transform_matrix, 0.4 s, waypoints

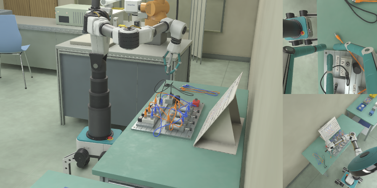R 484 -124 165, -17 19 -97, 77 -58 -26, 19, tips 0 -16 199, 13 8 199, -14 8 199. Base. Camera 684 -2142 787, -17 92 -36, 98 19 3
matrix: 0.609 0.774 -0.175 0.484 0.791 -0.580 0.194 -0.124 0.049 -0.256 -0.965 0.165; gripper: 0.019; thumb: 0.000 -0.016 0.199; index: 0.013 0.008 0.199; middle: -0.014 0.008 0.199
base: 0.000 0.000 0.000

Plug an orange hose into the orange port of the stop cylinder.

matrix: 0.740 0.632 -0.230 0.486 0.672 -0.696 0.253 -0.108 0.000 -0.342 -0.940 0.039; thumb: 0.000 -0.015 0.199
